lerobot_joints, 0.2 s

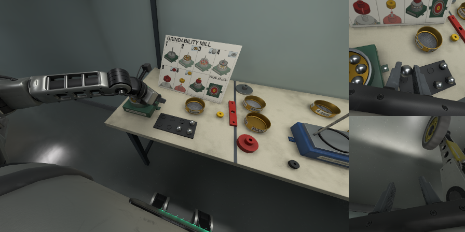R joints -39 15 6 77 -141 33 -55, 94 -328 488, 18 11 -98, -50 87 0, 50. L joints 60 70 -73 123 -127 48 34, 475 216 920, 60 -31 -73, -46 -89 1, 24. Torso joints 403. Base. Camera 113 25 1272, 61 21 -76, 33 -94 0
{"right_j1.pos": -38.7, "right_j2.pos": 15.3, "right_j3.pos": 5.5, "right_j4.pos": 77.5, "right_j5.pos": -141.2, "right_j6.pos": 33.4, "right_j7.pos": -55.0, "right_grip.pos": 46, "left_j1.pos": 59.9, "left_j2.pos": 69.8, "left_j3.pos": -73.5, "left_j4.pos": 122.6, "left_j5.pos": -127.2, "left_j6.pos": 47.5, "left_j7.pos": 34.3, "left_grip.pos": 22, "t1.pos": 402.9, "forward.pos": 0.0, "left.pos": 0.0, "turn_left.pos": 0.0}

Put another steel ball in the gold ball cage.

{"right_j1.pos": -38.7, "right_j2.pos": 15.3, "right_j3.pos": 5.5, "right_j4.pos": 77.5, "right_j5.pos": -141.3, "right_j6.pos": 33.4, "right_j7.pos": -55.0, "right_grip.pos": 46, "left_j1.pos": 59.1, "left_j2.pos": 77.2, "left_j3.pos": -72.1, "left_j4.pos": 120.9, "left_j5.pos": -121.3, "left_j6.pos": 42.5, "left_j7.pos": 28.8, "left_grip.pos": 15, "t1.pos": 402.9, "forward.pos": 0.0, "left.pos": 0.0, "turn_left.pos": 0.0}
